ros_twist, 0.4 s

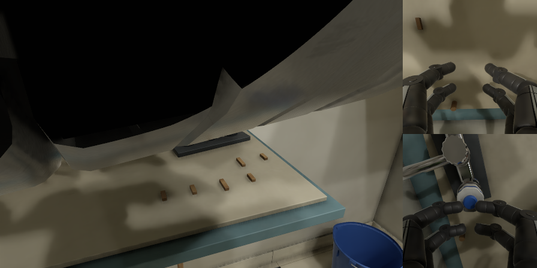R 597 99 135, 0 0 -100, -100 8 0, 14, tips 18 -16 131, 18 15 130, -18 14 130, -18 -13 130. L 465 298 138, 0 0 -100, 0 100 0, 42, tips 18 29 146, 18 -29 147, -18 -29 146, -18 29 147. Base. Camera -35 187 336, 89 -21 -41, -24 -97 -3

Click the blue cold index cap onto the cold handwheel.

right_twist: {linear: {x: -0.003, y: 0.000, z: -0.029}, angular: {x: 0.00, y: 0.00, z: 0.00}}
right_gripper: {position: 0.002}
right_thumb: {thumb_x: 0.000, thumb_y: 0.010, thumb_z: 0.000}
right_index: {index_x: 0.000, index_y: -0.015, index_z: 0.000}
right_middle: {middle_x: 0.000, middle_y: -0.015, middle_z: 0.000}
right_ring: {ring_x: 0.000, ring_y: 0.015, ring_z: 0.000}
left_twist: {linear: {x: -0.001, y: 0.000, z: 0.000}, angular: {x: 0.00, y: 0.00, z: 0.00}}
left_gripper: {position: 0.042}
left_thumb: {thumb_x: 0.000, thumb_y: 0.000, thumb_z: 0.000}
left_index: {index_x: 0.000, index_y: 0.000, index_z: 0.000}
left_middle: {middle_x: 0.000, middle_y: 0.000, middle_z: 0.000}
left_ring: {ring_x: 0.000, ring_y: 0.000, ring_z: 0.000}
cmd_vel: {linear: {x: 0.000, y: 0.000}, angular: {z: 0.000}}
